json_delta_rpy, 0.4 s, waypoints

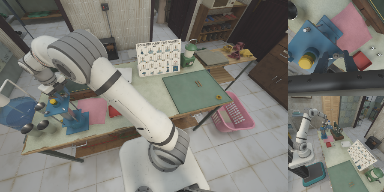R 491 451 276, 0 0 -100, 73 -68 0, 35. Base. Camera -7 128 801, 56 -17 -81, -30 -96 0

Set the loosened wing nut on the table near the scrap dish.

{"arm": {"position": {"x": 0.6, "y": 0.1, "z": 6.0}, "rotation": {"roll": 0.0, "pitch": 0.0, "yaw": -0.2}, "grip": 0.00}, "base": {"forward": 0.1, "left": 0.0, "turn_left": 0.0}}
